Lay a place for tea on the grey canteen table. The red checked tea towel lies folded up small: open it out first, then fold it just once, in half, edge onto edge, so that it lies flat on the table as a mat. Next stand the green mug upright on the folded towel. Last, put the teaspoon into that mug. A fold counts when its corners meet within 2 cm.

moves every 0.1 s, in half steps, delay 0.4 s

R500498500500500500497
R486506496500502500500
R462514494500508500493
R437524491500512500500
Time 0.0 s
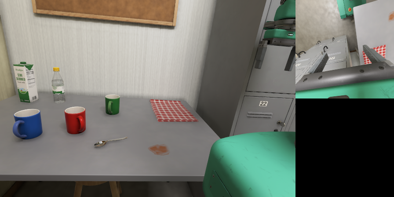C518 R615509395500600500400500492110e605404349

R421532491500516500495
R412536492501518502500
R407538487501520502495
R403536489501520502500
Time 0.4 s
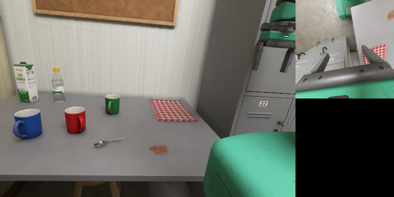C518 R610511394500600499400500496102e602404350

R403536489500520500495
R406538490501520502500
R403540489501520502496
R403538489499518503500
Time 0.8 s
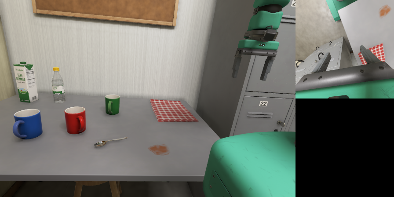C518 R591520392500600500401500510092e588406353

R403538492501518502494
R406538490501520502500
R402538488499520503495
R403538489501520502500
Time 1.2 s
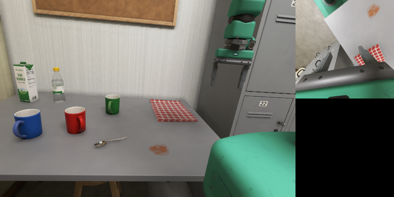C518 R570529390501600500403501525083e571411356

R403538489501520502496
R402538488499520503500
R405538488499518503495
R403538489501518502500
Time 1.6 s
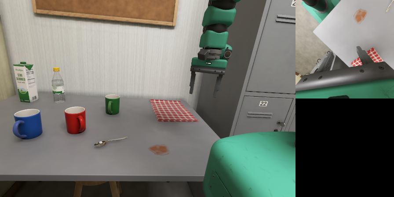C518 R550538388501600499408501538072e553417359

R403538489501520502495
R402538490501520502500
R402536490502520503495
R403536489500520504500
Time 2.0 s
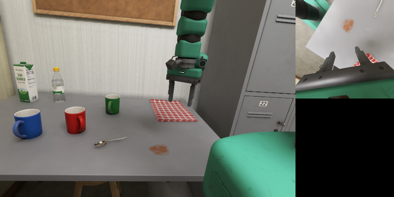C518 R530546385501600500414501551063e535425359

R403538489499520503495
R402538490501518502500
R402538490501518502495
R406538490499520503500
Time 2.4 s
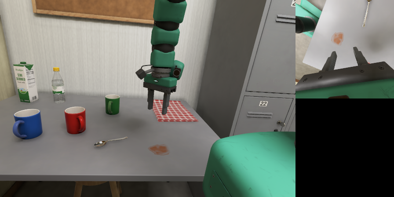C518 R509555383501600500423500563053e516433357

R404534494500520504497
R416532491499516503500
R429526493499514503500
R455514499
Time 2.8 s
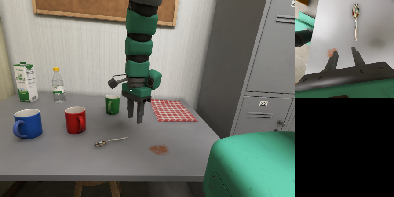C518 R489564380501600500432501574043e500444352

R480504498502504503500
hold
hold
hold
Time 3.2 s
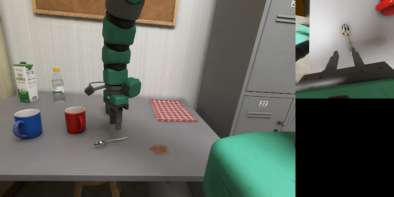C518 R473571379501600500441501581040e490454349

hold
hold
R498496501
hold
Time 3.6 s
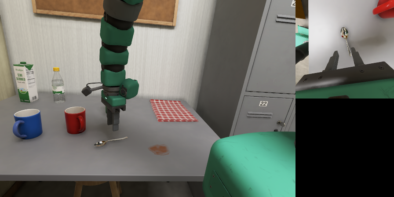C518 R472572378500600500442500582040e489455349

R500496500
hold
hold
R497518502
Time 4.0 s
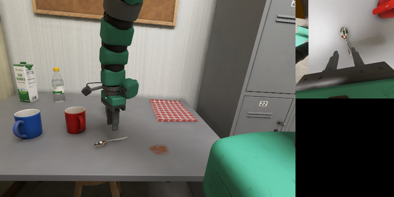C518 R471571379500600501442500582040e489455349

R494540506500498500500
R493552509
R492550510
R491546505498500501500
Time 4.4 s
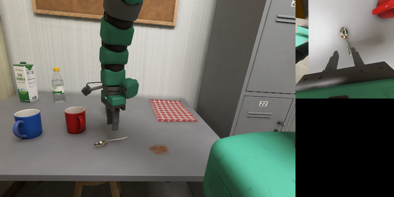C518 R471572379500600501442499582040e489455349

R495536503
R499516503
R500504500
hold
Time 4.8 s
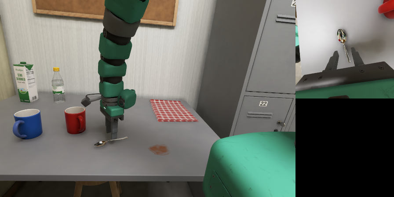C518 R469583380500600500441500581040e489464353

R499498498
hold
R500502500
R500506500
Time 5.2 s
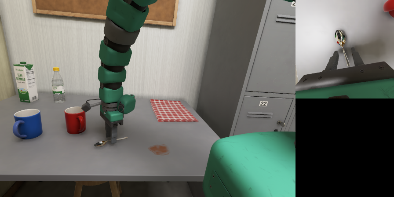C518 R469587381500600499441501581040e489469356

R500510500
R501510497
R501508497
R500508500502498499500
